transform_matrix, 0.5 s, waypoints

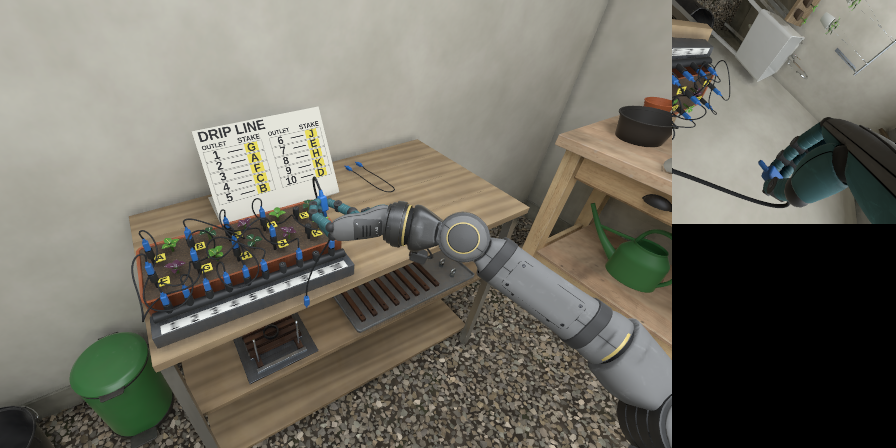R 584 45 1206, 99 14 -7, -15 99 0, 8, tips 12 27 105, 17 47 105, 4 48 105. Base. Camera 153 214 1544, 71 -31 -63, -40 -92 0
matrix: -0.070 -0.145 0.987 0.584 -0.011 0.989 0.145 0.045 -0.998 -0.001 -0.070 1.206; gripper: 0.008; thumb: 0.012 0.027 0.105; index: 0.017 0.047 0.105; middle: 0.004 0.048 0.105
base: 0.000 0.000 0.000

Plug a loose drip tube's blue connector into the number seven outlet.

matrix: -0.069 -0.145 0.987 0.585 -0.010 0.989 0.145 0.044 -0.998 0.000 -0.070 1.151; gripper: 0.000; thumb: 0.014 0.044 0.099; index: 0.017 0.036 0.101; middle: 0.004 0.043 0.102
